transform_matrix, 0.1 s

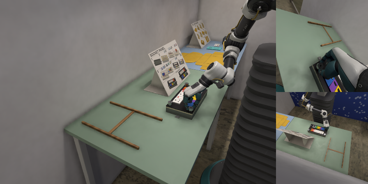R 191 -365 65, 1 -1 -100, 63 -78 1, 8, tips 8 30 124, 17 62 125, 7 44 70, -10 42 63, -22 41 57. Base. Camera 962 -96 599, -69 -54 -48, -60 80 -4
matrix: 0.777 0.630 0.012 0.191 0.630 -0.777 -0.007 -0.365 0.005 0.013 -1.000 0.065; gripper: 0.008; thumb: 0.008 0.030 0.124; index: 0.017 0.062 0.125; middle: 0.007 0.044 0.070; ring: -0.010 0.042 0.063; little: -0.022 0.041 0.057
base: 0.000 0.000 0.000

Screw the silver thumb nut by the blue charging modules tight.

matrix: 0.779 0.626 0.011 0.190 0.627 -0.779 -0.007 -0.365 0.004 0.012 -1.000 0.065; gripper: 0.004; thumb: 0.016 0.029 0.124; index: 0.015 0.064 0.124
